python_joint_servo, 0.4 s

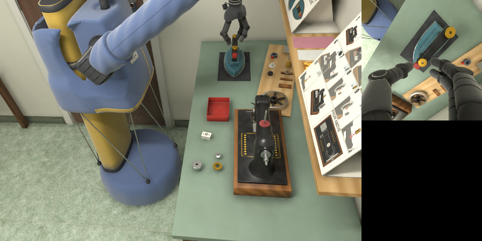R joints 129 4 -105 106 -67 34 152, 599 184 973, 0 0 -100, 75 66 0, 40, tips 0 -32 177, 15 30 179, -15 31 178. Torso joints 481. Base. Camera 702 -1211 1801, -21 68 -70, 97 21 -9
arm.servo_j([2.251, 0.072, -1.830, 1.847, -1.172, 0.591, 2.654])
arm.gripper.move(0.040)
arm.move_thumb(0.000, -0.032, 0.177)
arm.move_index(0.015, 0.030, 0.179)
arm.move_middle(-0.015, 0.031, 0.178)
torso.move(0.481)
base.move(0.000, 0.000, 0.000)

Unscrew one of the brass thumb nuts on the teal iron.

arm.servo_j([2.244, 0.075, -1.831, 1.850, -1.171, 0.584, 2.662])
arm.gripper.move(0.039)
